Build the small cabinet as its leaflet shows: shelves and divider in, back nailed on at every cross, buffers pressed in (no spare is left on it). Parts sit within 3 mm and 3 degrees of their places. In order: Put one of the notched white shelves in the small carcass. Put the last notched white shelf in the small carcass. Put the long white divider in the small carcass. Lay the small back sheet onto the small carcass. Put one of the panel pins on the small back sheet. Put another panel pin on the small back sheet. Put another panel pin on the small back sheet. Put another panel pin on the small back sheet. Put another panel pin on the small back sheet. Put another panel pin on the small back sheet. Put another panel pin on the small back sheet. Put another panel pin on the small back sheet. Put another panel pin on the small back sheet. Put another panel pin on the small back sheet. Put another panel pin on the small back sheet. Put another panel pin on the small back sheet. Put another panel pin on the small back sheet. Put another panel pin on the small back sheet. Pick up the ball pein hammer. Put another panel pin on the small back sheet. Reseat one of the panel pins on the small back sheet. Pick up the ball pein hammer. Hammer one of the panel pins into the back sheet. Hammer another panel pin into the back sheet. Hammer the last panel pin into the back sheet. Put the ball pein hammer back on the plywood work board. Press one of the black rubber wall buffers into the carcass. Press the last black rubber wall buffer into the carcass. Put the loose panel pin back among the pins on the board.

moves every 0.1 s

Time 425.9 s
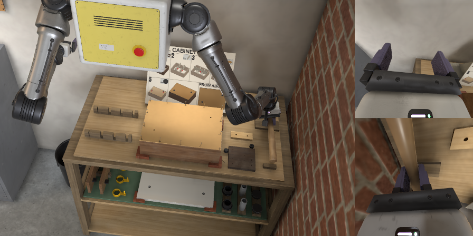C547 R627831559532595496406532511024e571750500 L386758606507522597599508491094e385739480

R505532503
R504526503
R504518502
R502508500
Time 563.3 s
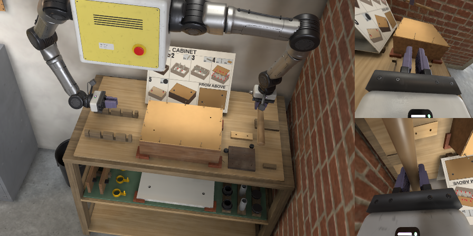C547 R608803559498600506401497511023e616681526 L444816567599496489489497401013e365747596

R475497502510502511500
R477496502509505511500
R479494502508507511500
R481494501506508511500
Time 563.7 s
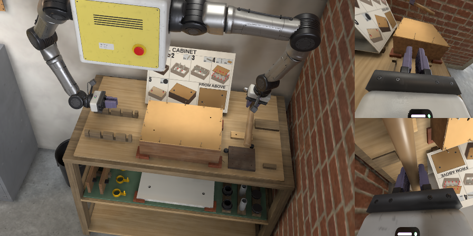C547 R597802560482596521404478517023e616680525 L444816567599496489489497401013e365747596

R485495500504507509500
R490496501503505506500
R494496501502504504500
R496496501502504503500
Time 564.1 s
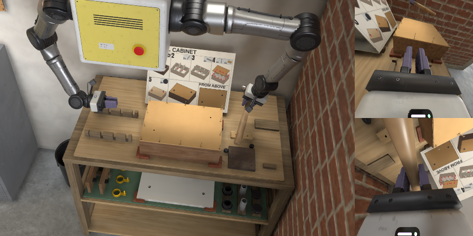C547 R593801560476593526408470523023e616680525 L444816567599496489489497401013e365747596

R494496501502504505500
R488495500503505508500e501498507 Le500500501
R484493500503507511500
R482491500503508513500
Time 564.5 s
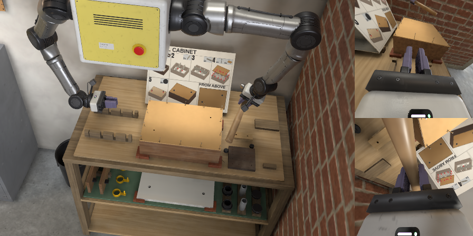C547 R587799560468589532414458530023e616679526 L444816567599496489489497401013e365747596

R482489501503509513500
R483489501503509512500
R483489500503508513500
R481490499502507513500
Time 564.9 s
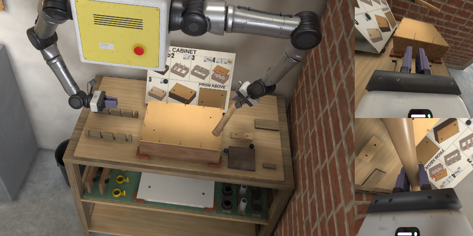C547 R580795560456581540427442537023e616679526 L444816567599496489489497401013e365747596

R479492499501506514500
R475497499501504514500
R471501499500502515500
R468503498502497513500
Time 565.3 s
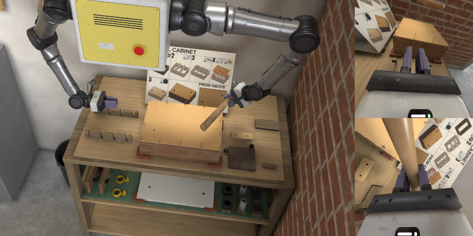C547 R569794560443570543443429541023e616683526 L444816567599496489489497401013e365747596

R467502497504493512500
R468501495506491511500
R468500493506491511500
R468499492506491510500e497521497
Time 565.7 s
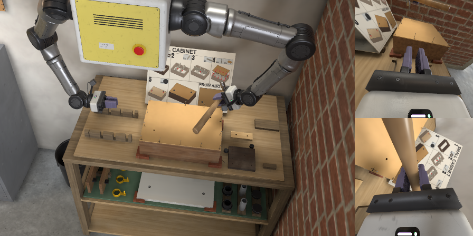C547 R557795558429558540450419529023e615691527 L444816567599496489489497401013e365747596

R468498491505491511500
R468497489505491511500
R468496489506491511500
R469496487505491512500
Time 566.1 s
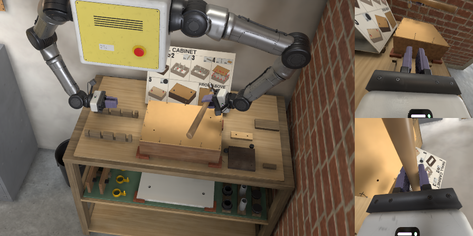C547 R542794554415541533462409515023e614700526 L444816567599496489489497401013e365747597

R470495486505492512500
R471494484504492512500
R471493484504492513500
R472492483504492513500
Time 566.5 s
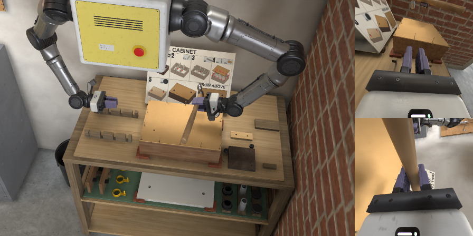C547 R530792547406523524478403506023e611708525 L444816567599496489489497401013e365747597

R473492483504492513500
R474491481503492513500
R475490481502492513500
R480491484502493510500
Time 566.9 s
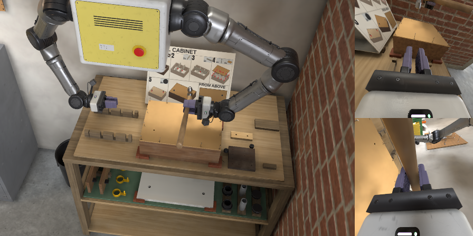C547 R519788540401505514495400501023e608716525 L444816567599496489489497401013e365747597

R486494488501495507500
R493496494501498504500
R498498498
hold
hold
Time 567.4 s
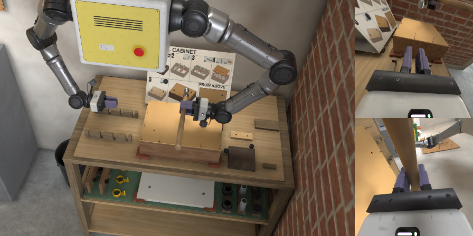C547 R517787538401500511500400500023e607719525 L444816567599496489489497401013e365747597

hold
L504493496504500500500e494497496
L508486492508500500500e487495492
L512477487513500500500
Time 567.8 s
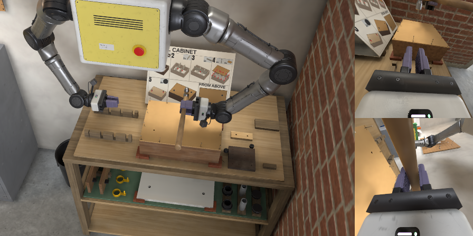C547 R517787538401500511500400500023e607719525 L447812565599497489489505401013e362746595

L515473484516500500500
L517469482518501500500
L518470481518501500503
L519475482518500499500
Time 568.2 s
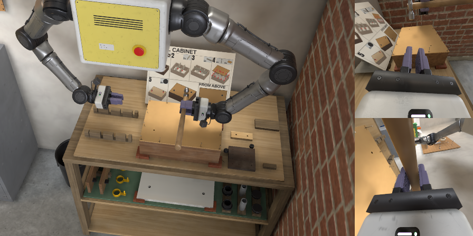C547 R517787538401500511500400500023e606719525 L454800557599500488488529405013e356744592

L520482482518500499507
L522488481518500498500
L523491482518500498511
L523492481518500498500
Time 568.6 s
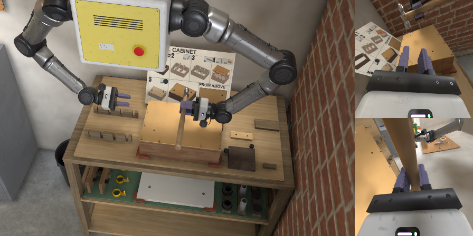C547 R517787538401500511500400500023e606719525 L461796551599500488490550414024e355748585

L523492481518500498504
L523493481518500498500
L523493482517500498504
L523493482517500498500
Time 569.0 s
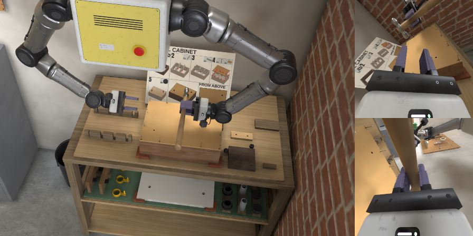C547 R517787538401500511500400500023e606719525 L471793543599500488491570430032e358754576

L523492482518500498503
L524492481518500498500
L524492481518500499504
L523493481518500499500
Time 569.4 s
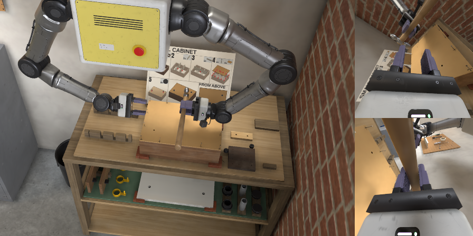C547 R517787538401500511500400500023e606719525 L482790535599501488494588453039e362759565

L523494481518500498504
L527496482518500498500
L531498483518500498504
L533499484517500498500
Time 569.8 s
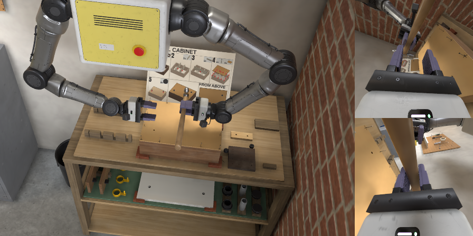C547 R517787538401500511500400500023e606719525 L493788527599500488497597477047e369764553

L534499485517500498504
L536500487516500499500
L536500488515500499500
L531500492
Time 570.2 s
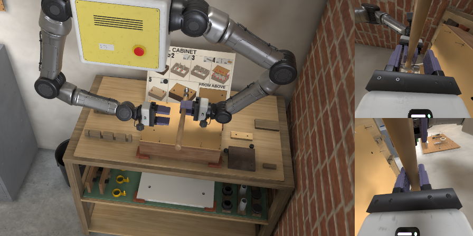C547 R517787538401500511500400500023e606719525 L507788522599500488500600499051e382768544

L523500495503500500500
L513500499
hold
hold
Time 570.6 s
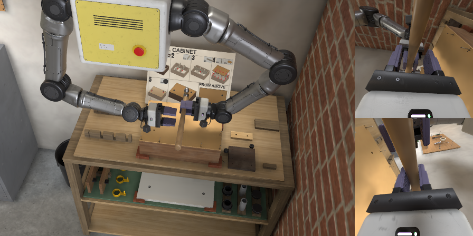C547 R517787538401500511500400500023e606719525 L512788521599501489499600499051e388770542

hold
hold
hold
L507500499500500500495
L515499499500500500492
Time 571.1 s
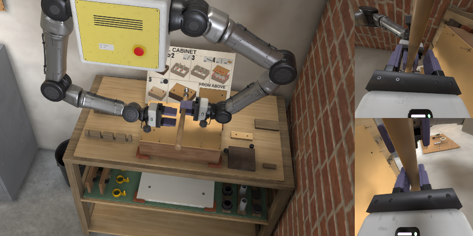C547 R516787538401500511500400500023e606719525 L514788521599501489499600499051e388770542

L522499498
L524499498500500500487
L522500498
L519500498
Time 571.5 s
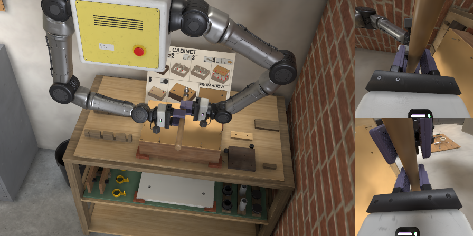C547 R517787538401500511500400500023e606719525 L523788520599500489499600499038e397771541

L511500499
hold
hold
L500500500500500500462
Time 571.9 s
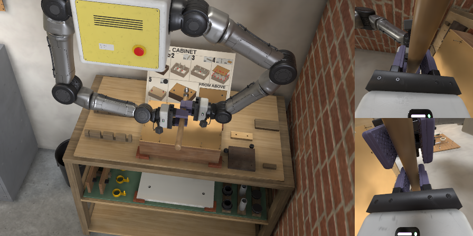C547 R516787538401500511500400500023e606719525 L524788520599501489499600499038e400771540

hold
hold
hold
hold
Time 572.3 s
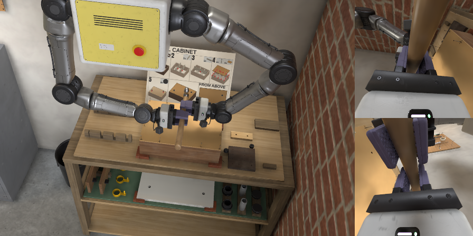C547 R517787538401500511500400500023e606719525 L525788520599501489499600499028e400771540

hold
hold
hold
R500500500500500500514
R500500500500500500509
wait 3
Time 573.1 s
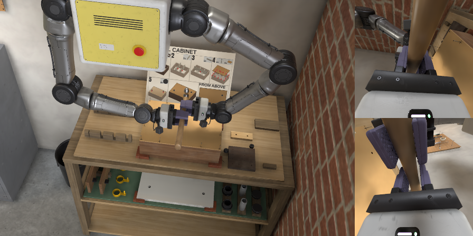C547 R516787538401500511500400501032e606719525 L525788520599501489499600498027e400771540

L500499500
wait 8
R501500500500500500540
R501500500500500500540
R500500500500500500540
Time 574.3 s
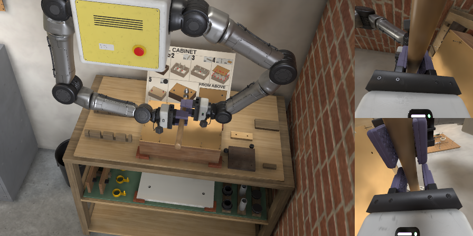C547 R517787538401500511500400500037e606719525 L525788520599501488499600498027e400771540

R500500500500500500540
hold
hold
hold
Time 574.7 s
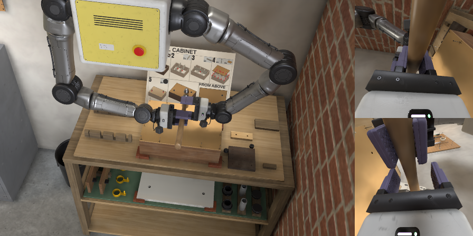C547 R517787538401500511500400500072e606719525 L525788520599501489499600498027e400771540

hold
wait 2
R501500500
R503500500
hold
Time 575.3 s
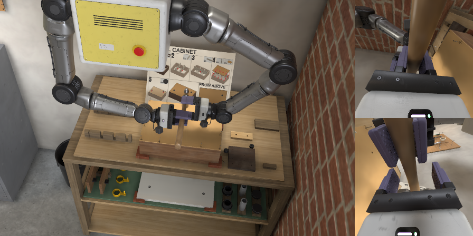C547 R517787537401500511500400500077e607719525 L525788520599501489499600498027e400771540

R502500500
hold
hold
R501499492
R501499483
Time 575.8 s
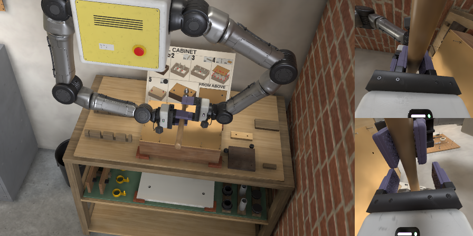C547 R518787536401500511500400500077e607718525 L525788520599501489499600498027e400771540

R500499473
R499500468
R498499464
R497499464
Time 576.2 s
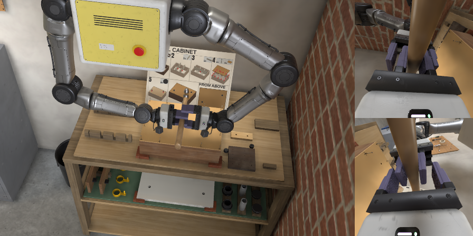C547 R517787524401500511500400500077e606718521 L525788520599501488499600498027e400771540

R496498464
R495499465
R494499465
R493499467
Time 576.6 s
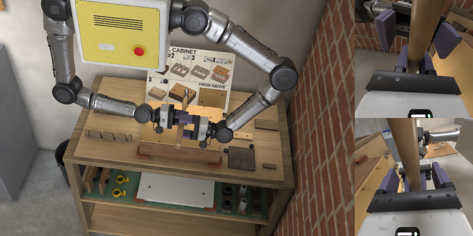C547 R515786508401500511500400500077e605719516 L525788520599501488499600498027e400771540

R492499474
R493500482
R495501491
hold
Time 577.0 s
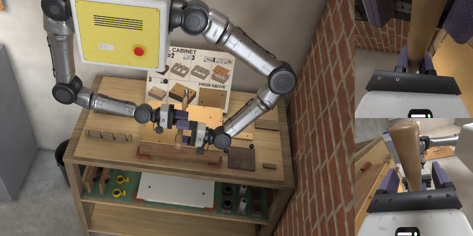C547 R512786502401500511500400500077e603721513 L525788520599501488499600498027e400771540

R500500500
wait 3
R500500500500500500460
R500500500500500500460
R500500500500500500460
hold
hold
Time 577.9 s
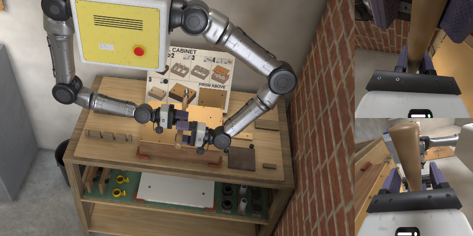C547 R512786502401500511500400500067e603721513 L525788520599501489499600498027e400771540

R500500500500500500460
R500500500500500500460
R500500500500500500460
R500500500500500500460
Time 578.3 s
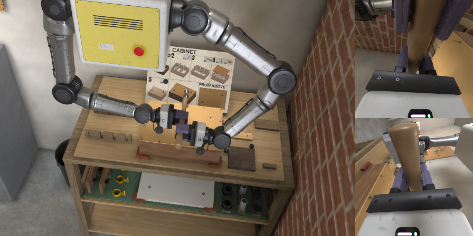C547 R512786502401500511500400501031e603721513 L525788520599501488499600499027e400771540

hold
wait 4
L500500500500500500528
hold
hold
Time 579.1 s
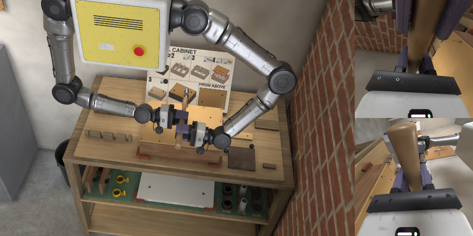C547 R512786502401500511500400502030e603721513 L525788520599501488499600499027e400771540

hold
hold
L500500500
hold
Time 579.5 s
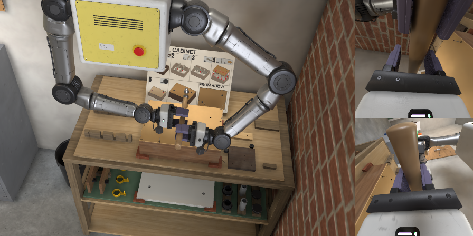C547 R512786502401500511500400503030e603721513 L525788520599501488499600499055e400771540

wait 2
R501499500504500500500
hold
R500499500505500499500
R500499500506500499500
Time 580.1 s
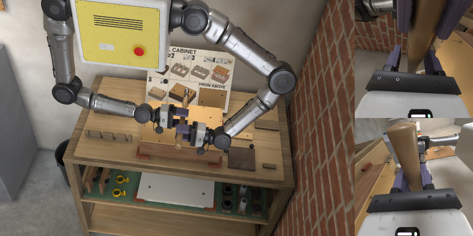C547 R512786502401500511500400501030e603721513 L525788520599501488499600499055e400771540

R500499500507500499500
hold
R500499500504500500500
hold
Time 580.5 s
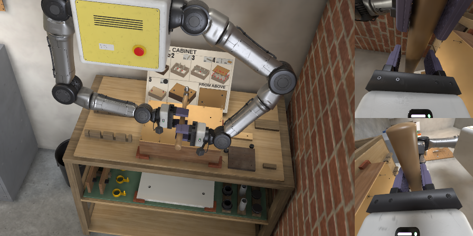C547 R512786502401500511499400497030e603720513 L525788520599501488499600499055e400771540

R500500500
hold
hold
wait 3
L491500501
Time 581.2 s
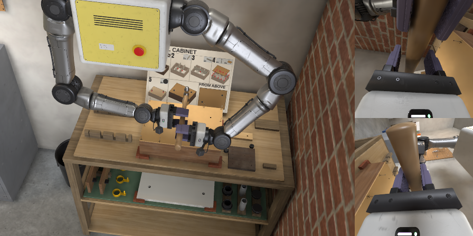C547 R512786502401500511500400496030e603721513 L525788520599501488499600499055e400771540

L481500502
L468500504
L462500504
L459500505496500500500
